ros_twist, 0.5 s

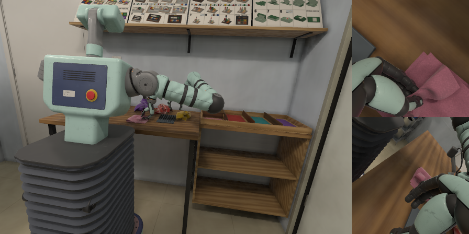R 369 -323 927, 0 0 -100, 0 100 0, 44, tips 12 11 104, 18 67 105, 3 68 105. L 447 -89 829, 1 77 -64, 1 64 77, 0, tips 13 -34 104, 17 -47 104, 4 -47 104. Base. Camera -650 -471 1158, 95 13 -27, 15 -99 6

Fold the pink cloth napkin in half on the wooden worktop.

right_twist: {linear: {x: 0.000, y: 0.000, z: 0.000}, angular: {x: 0.00, y: 0.00, z: 0.00}}
right_gripper: {position: 0.044}
right_thumb: {thumb_x: 0.000, thumb_y: 0.000, thumb_z: 0.000}
right_index: {index_x: 0.000, index_y: 0.000, index_z: 0.000}
right_middle: {middle_x: 0.000, middle_y: 0.000, middle_z: 0.000}
left_twist: {linear: {x: 0.003, y: -0.001, z: 0.005}, angular: {x: 0.00, y: 0.00, z: -0.02}}
left_gripper: {position: 0.026}
left_thumb: {thumb_x: -0.003, thumb_y: 0.056, thumb_z: 0.012}
left_index: {index_x: 0.002, index_y: -0.041, index_z: 0.009}
left_middle: {middle_x: 0.000, middle_y: -0.029, middle_z: 0.004}
cmd_vel: {linear: {x: 0.000, y: 0.000}, angular: {z: 0.000}}
